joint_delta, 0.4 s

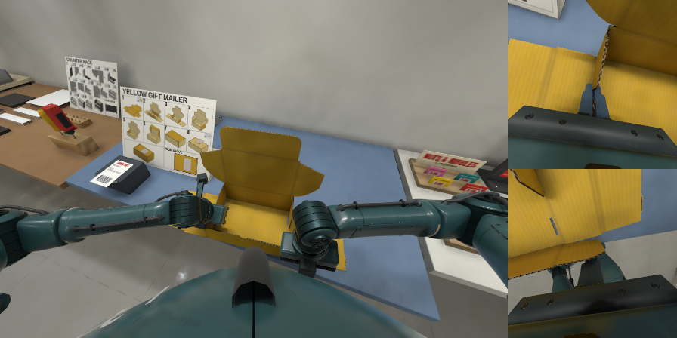R joints 59 37 -89 133 62 -100 109, 257 -126 51, -3 -12 -99, -25 -96 12, 0. L joints 53 44 -87 120 26 -70 69, 430 117 27, 52 -14 -84, -25 -97 0, 3. Torso joints 389. Base. Head 0 45. Camera 110 0 540, 71 0 -71, 0 -100 0

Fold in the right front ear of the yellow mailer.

R517558553431529587368500 L493502497497486510504497 B500500500 E499500
